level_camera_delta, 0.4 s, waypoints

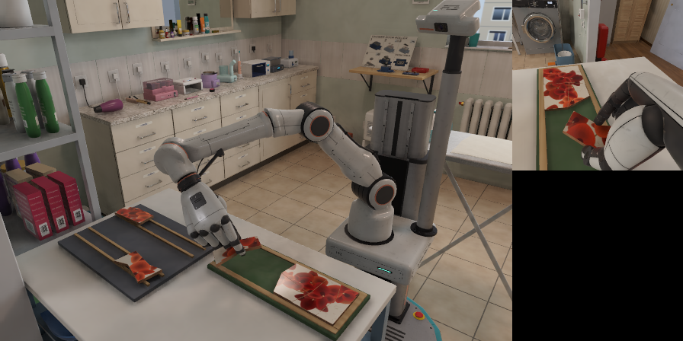R -61 603 872, 46 88 11, 24 0 -97, 23, tips 21 36 176, 21 97 178, 9 63 89, -14 60 79, -31 59 72. Base. Camera 686, -1 41 91, 100 2 0

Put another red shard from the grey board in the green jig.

R550514484502450497485t503525494i503475493m500499500r500500500l501500500
